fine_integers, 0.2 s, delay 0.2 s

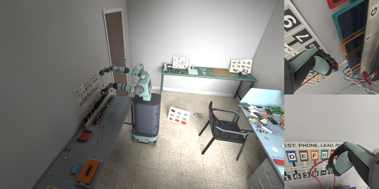R 615 160 1301, 47 50 -73, 84 -51 18, 0, tips 14 31 90, 16 44 91, 5 38 54. L 629 178 996, -10 94 -32, -99 -11 -1, 1, tips 14 -31 104, 20 -44 106, 4 -46 105. Base. Camera -341 1748 2147, 19 -81 -55, -98 -22 -1
61464,16006,130108,-23509,-14295,-10452,0,1428,3146,8991,1612,4359,9099,542,3776,5421,62939,17778,99638,-15471,13724,10950,146,1393,-3070,10402,1953,-4380,10552,382,-4573,10492,0,0,0

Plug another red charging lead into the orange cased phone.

58576,19682,125723,-20683,-17089,-7976,35,1543,3557,8810,1677,3999,8897,541,3784,5423,65322,18635,99515,-18009,12622,10935,0,1794,-4672,9802,1653,-3180,9952,406,-4110,10277,0,-15,-4
